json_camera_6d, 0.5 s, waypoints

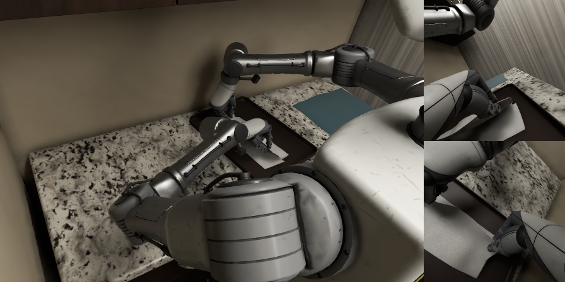R 63 -91 1184, 26 47 84, -72 67 -15, 0, tips 18 47 135, 17 61 137, 7 48 68, -11 47 60. L 184 18 1079, 42 57 71, -72 69 -12, 0, tips 17 -41 136, 18 -55 136, 7 -48 68, -11 -47 60. Camera 766, 11 -75 -66
{"right": {"position": [0.063, -0.091, 1.184], "rotation": [0.638, 0.572, -0.516, -0.724, 0.674, -0.148], "gripper": 0.000, "thumb": [0.018, 0.047, 0.135], "index": [0.017, 0.061, 0.137], "middle": [0.007, 0.048, 0.068], "ring": [-0.011, 0.047, 0.060]}, "left": {"position": [0.184, 0.018, 1.079], "rotation": [0.558, 0.458, -0.692, -0.717, 0.685, -0.125], "gripper": 0.000, "thumb": [0.017, -0.041, 0.136], "index": [0.018, -0.055, 0.136], "middle": [0.007, -0.048, 0.068], "ring": [-0.011, -0.047, 0.060]}}

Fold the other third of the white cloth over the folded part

{"right": {"position": [0.053, -0.070, 1.196], "rotation": [0.638, 0.576, -0.512, -0.726, 0.672, -0.148], "gripper": 0.000, "thumb": [0.020, 0.069, 0.126], "index": [0.021, 0.034, 0.126], "middle": [0.007, 0.048, 0.068], "ring": [-0.011, 0.046, 0.060]}, "left": {"position": [0.176, 0.040, 1.090], "rotation": [0.557, 0.457, -0.694, -0.719, 0.683, -0.127], "gripper": 0.000, "thumb": [0.020, -0.067, 0.126], "index": [0.022, -0.034, 0.126], "middle": [0.007, -0.048, 0.068], "ring": [-0.011, -0.046, 0.061]}}
